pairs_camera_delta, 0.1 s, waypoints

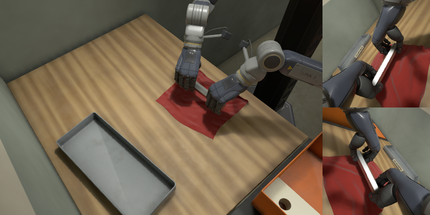R 109 -82 923, 5 58 81, -27 79 -55, 14, tips 20 30 124, 21 63 126, 4 56 124, -13 53 122, -28 56 110. L 192 -12 868, 4 58 81, 98 -18 7, 11, tips 21 -35 123, 21 -65 126, 3 -58 124, -12 -57 122, -28 -58 110. Base. Camera 1574, -5 -58 -81

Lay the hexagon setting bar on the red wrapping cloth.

R: position x=+0 y=+0 z=-1 rotation rx=+0.0 ry=-0.2 rz=-0.3 grip=-14 thumb thumb_x=-3 thumb_y=+11 thumb_z=-3 index index_x=+0 index_y=-7 index_z=-2 middle middle_x=+0 middle_y=+0 middle_z=+0 ring ring_x=+0 ring_y=+0 ring_z=+0 little little_x=+0 little_y=+0 little_z=+0 | L: position x=+0 y=-1 z=-1 rotation rx=+0.0 ry=+0.3 rz=+0.5 grip=-11 thumb thumb_x=-5 thumb_y=-12 thumb_z=-4 index index_x=+0 index_y=+12 index_z=-3 middle middle_x=+1 middle_y=+0 middle_z=+0 ring ring_x=+0 ring_y=+0 ring_z=+0 little little_x=+0 little_y=+0 little_z=+0 | base forward=+0 left=+0 turn_left=+0.0
